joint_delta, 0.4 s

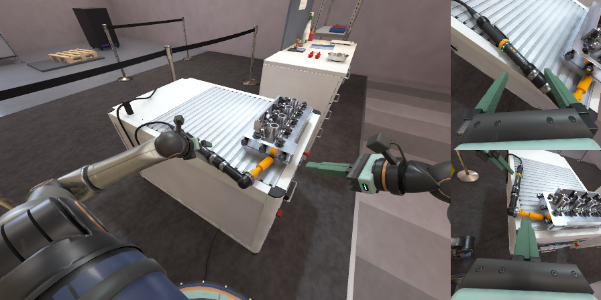R joints 53 28 -42 106 -104 69 -26, 485 15 229, 26 78 -57, 97 -20 17, 0. L joints -1 61 -2 130 -153 78 79, 455 395 131, 68 25 -69, 57 -77 29, 80. Torso joints 285. Camera 109 46 562, 62 40 -68, 55 -84 0

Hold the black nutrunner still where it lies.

R461444458434408414503501 L701380316408407637574500 T502
